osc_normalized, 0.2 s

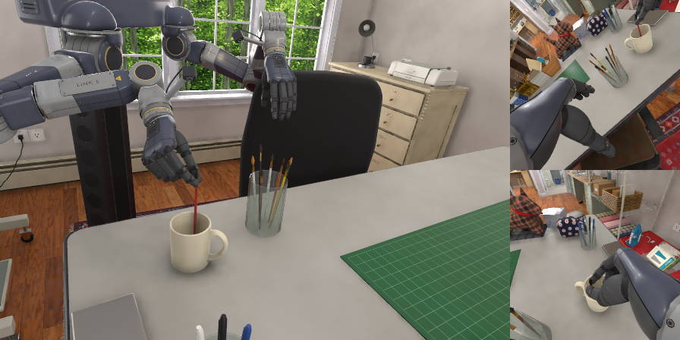R 444 -397 171, 64 5 -77, 14 -99 4, 0, tips 16 37 124, 17 56 125, 6 44 70, -10 41 62, -21 39 57. L 498 -52 235, -1 -3 -100, -55 84 -2, 96, tips 15 12 123, 21 -106 124, 4 -106 125, -13 -107 122, -28 -104 102. Camera 696 -901 478, -23 87 -45, 95 30 9

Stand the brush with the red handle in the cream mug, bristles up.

[0.000, 0.000, 0.000, 0.000, 0.000, 0.000, 1.00, -0.003, -0.017, 0.001, -0.001, 0.016, 0.002, 0.000, 0.000, 0.000, 0.000, 0.000, 0.000, 0.000, 0.000, 0.000, 0.000, 0.000, 0.000, 0.000, 0.000, 0.000, -1.00, 0.000, 0.000, 0.000, 0.000, 0.000, 0.000, 0.000, 0.000, 0.000, 0.000, 0.000, 0.000, 0.000, 0.000, 0.000]
